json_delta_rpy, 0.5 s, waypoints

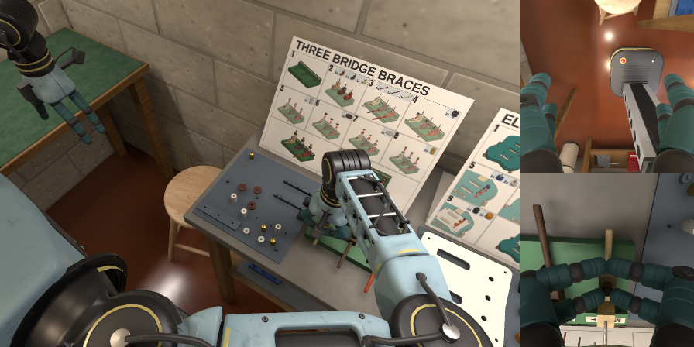R 461 -307 890, 0 -1 -100, -4 100 -1, 0, tips 19 -7 107, 19 6 108, -19 10 109, -19 -10 109. L 318 250 1047, 0 0 -100, 0 -100 0, 112, tips 19 66 131, 19 -66 131, -19 -66 131, -19 66 131. Base. Camera 93 -344 1553, 51 29 -81, 52 -86 2

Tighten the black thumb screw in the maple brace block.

{"right": {"position": {"x": 5.8, "y": 15.0, "z": -0.6}, "rotation": {"roll": 0.0, "pitch": 0.4, "yaw": -50.1}, "thumb": {"thumb_x": 0.0, "thumb_y": 3.3, "thumb_z": -1.9}, "index": {"index_x": 0.0, "index_y": -4.0, "index_z": -3.0}, "middle": {"middle_x": 0.0, "middle_y": -8.0, "middle_z": -5.0}, "ring": {"ring_x": 0.0, "ring_y": 8.0, "ring_z": -5.0}}, "left": {"position": {"x": 0.2, "y": 0.0, "z": -0.1}}, "base": {"forward": 0.1, "left": -0.1, "turn_left": 0.0}}
